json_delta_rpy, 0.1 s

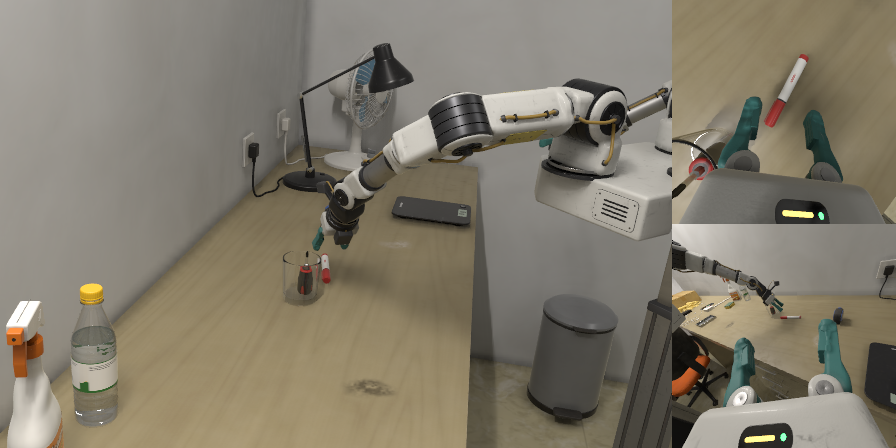R 413 -109 301, 21 98 -7, 98 -21 2, 72. L 464 433 90, 56 -16 -82, -27 -96 0, 48. Camera -746 1291 691, 76 -55 -35, -56 -83 8

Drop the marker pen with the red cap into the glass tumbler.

{"left": {"position": {"x": 5.2, "y": -1.9, "z": -13.0}, "rotation": {"roll": -0.1, "pitch": 0.0, "yaw": 0.6}}}
